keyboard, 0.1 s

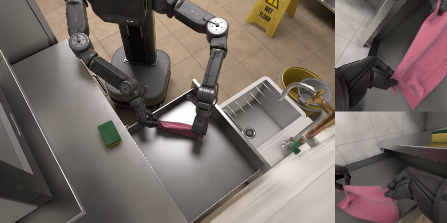R -49 1067 452, 76 63 -19, -24 0 -97, 0, tips 13 32 106, 19 41 105, 7 42 107, -8 36 47, -18 35 43. L 133 1083 410, 15 99 -9, 38 2 92, 0, tips 14 -32 105, 21 -40 105, 6 -40 107, -8 -36 48, -18 -34 44. Camera 1141, 0 90 43, 100 0 0

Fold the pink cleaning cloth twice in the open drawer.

R> a1 f2 s4 L> a2 f5 s4
